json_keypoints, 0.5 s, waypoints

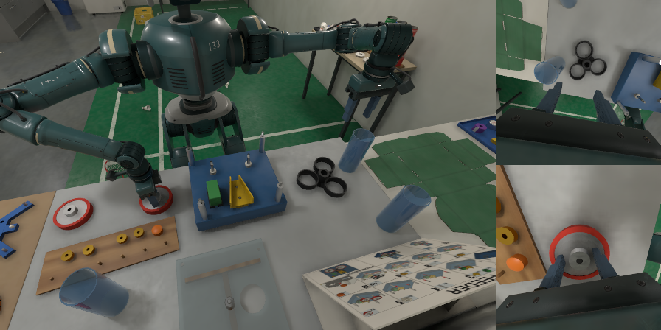R 324 -240 32, 0 0 -100, -100 -5 0, 52. L 417 412 292, 0 0 -100, -7 -100 0, 60. Base. Camera 826 -76 693, -62 22 -76, 32 95 1
{"right": {"points": [324.0, -240.2, 152.2, 360.5, -238.3, 32.3, 288.3, -242.2, 32.1]}, "left": {"points": [416.6, 412.0, 412.2, 413.7, 372.0, 292.3, 419.4, 451.6, 292.1]}, "base": [0.0, 0.0, 0.000]}

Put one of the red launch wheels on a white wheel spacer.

{"right": {"points": [323.9, -240.0, 152.5, 334.4, -239.6, 32.5, 314.3, -240.7, 32.4]}, "left": {"points": [416.7, 411.8, 412.1, 413.8, 371.8, 292.1, 419.5, 451.4, 292.0]}}
